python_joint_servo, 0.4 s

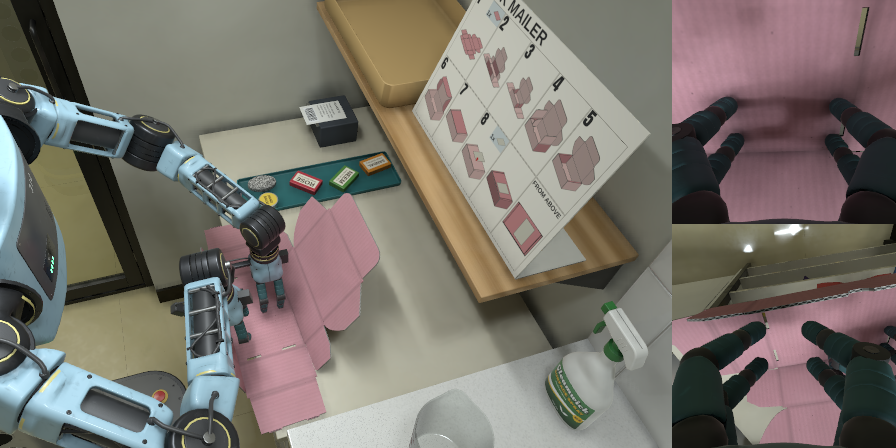R joints 64 38 -90 121 55 -84 2, 377 -78 902, 17 3 -99, 13 99 5, 29, tips 19 -22 131, 19 22 131, -19 29 131, -19 -23 131. L joints 51 16 -74 77 53 -84 -33, 466 45 817, 0 0 -100, 1 100 0, 76, tips 18 46 131, 19 -47 131, -19 -46 131, -19 47 131. Torso joints 761. Base. Camera 340 -638 1906, 24 58 -78, 95 -31 6
right.servo_j([1.122, 0.661, -1.572, 2.106, 0.958, -1.468, 0.037])
right.gripper.move(0.029)
right.move_thumb(0.019, -0.022, 0.131)
right.move_index(0.019, 0.022, 0.131)
right.move_middle(-0.019, 0.029, 0.131)
right.move_ring(-0.019, -0.023, 0.131)
left.servo_j([0.883, 0.280, -1.293, 1.341, 0.917, -1.474, -0.581])
left.gripper.move(0.076)
left.move_thumb(0.018, 0.046, 0.131)
left.move_index(0.019, -0.047, 0.131)
left.move_middle(-0.019, -0.046, 0.131)
left.move_ring(-0.019, 0.047, 0.131)
torso.move(0.761)
base.move(0.000, 0.000, 0.000)

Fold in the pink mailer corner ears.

right.servo_j([1.074, 0.949, -1.420, 2.153, 1.088, -1.310, 0.323])
right.gripper.move(0.030)
right.move_thumb(0.019, -0.023, 0.131)
right.move_index(0.019, 0.023, 0.131)
right.move_middle(-0.019, 0.023, 0.131)
left.servo_j([0.873, 0.280, -1.298, 1.327, 0.914, -1.454, -0.591])
left.gripper.move(0.056)
left.move_thumb(0.018, 0.041, 0.131)
left.move_index(0.019, -0.037, 0.131)
left.move_middle(-0.019, -0.038, 0.131)
left.move_ring(-0.019, 0.040, 0.131)
torso.move(0.759)
